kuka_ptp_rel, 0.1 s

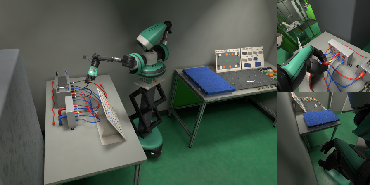R joints -13 139 30 137 -50 101 50, 250 -291 1140, 26 -42 -87, -94 -30 -13, 29, tips 15 25 124, 24 69 125, 6 68 125, -10 40 66, -21 39 59. L joints 52 139 -54 128 -103 92 -40, 178 613 1151, 19 25 -95, 70 -72 -4, 13, tips 15 -33 125, 23 -61 125, 6 -61 125, -10 -43 56, -22 -42 51. Torso joints 322. Base. Camera -1098 1496 2093, 52 -65 -56, -74 -66 8

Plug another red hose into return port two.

R: PTP_REL {A1 0.15, A2 -0.01, A3 0.08, A4 -0.02, A5 0.13, A6 0.13, A7 -0.02}
R: GRIP(28.5)
L: PTP_REL {A1 0.78, A2 0.10, A3 -3.65, A4 -1.43, A5 -1.80, A6 -1.86, A7 0.42}
L: GRIP(0.0)
SET_torso({t1 -0.8})
